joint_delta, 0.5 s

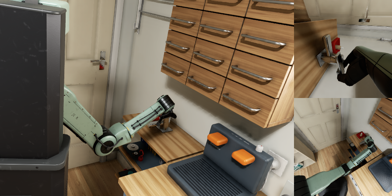R joints 62 32 84 38 -64 -106, 535 -617 132, 34 -75 -57, 91 40 0, 10, tips 19 35 148, 21 74 150, 8 53 77, -14 50 69. Torso joints 553. Base. Camera -593 -187 701, 90 -21 -38, -16 -97 16

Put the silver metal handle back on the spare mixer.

R431551483395491631490t502518495i504482494m500500500r500502498 B500500500
